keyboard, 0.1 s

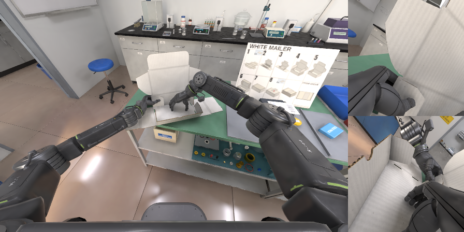R 30 457 461, -1 100 1, -100 -1 2, 66, tips 13 1 104, 17 78 105, 3 79 105, -11 79 102, -23 79 90. L -89 427 506, 88 26 40, 41 3 -91, 2, tips 15 -33 103, 17 -49 105, 4 -46 106, -10 -44 102, -22 -44 91. Base. Head 0 48. Camera 1271, 0 74 67, 100 0 0

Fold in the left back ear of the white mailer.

R> x15 middle 1 0 0 L> f1 x2
